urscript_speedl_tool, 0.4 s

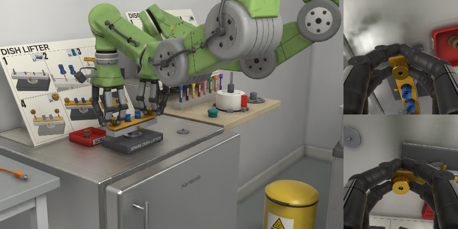R -48 333 1256, 0 100 0, -49 0 -87, 0, tips 18 -4 146, 18 7 146, -18 18 146, -18 -18 146. L -164 330 1140, 0 100 -1, -62 1 78, 0, tips 18 4 146, 18 -6 146, -18 -17 146, -18 17 146. Base. Camera 422, 0 27 96, 100 -1 0

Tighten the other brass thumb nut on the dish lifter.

speedl(in_tool([0.000, 0.000, 0.000, 0.00, 0.00, 0.00]), a=5) # right
rq_move(254) # right
set_thumb([0.000, 0.000, 0.000]) # right
set_index([0.000, 0.000, 0.000]) # right
set_middle([0.000, 0.000, 0.000]) # right
set_ring([0.000, 0.000, 0.000]) # right
speedl(in_tool([-0.007, 0.025, 0.000, 0.00, -0.01, 1.48]), a=5) # left
rq_move(255) # left
set_thumb([0.000, 0.000, 0.000]) # left
set_index([0.000, 0.000, 0.000]) # left
set_middle([0.000, 0.000, 0.000]) # left
set_ring([0.000, 0.000, 0.000]) # left
set_base([0.000, 0.000, 0.000])
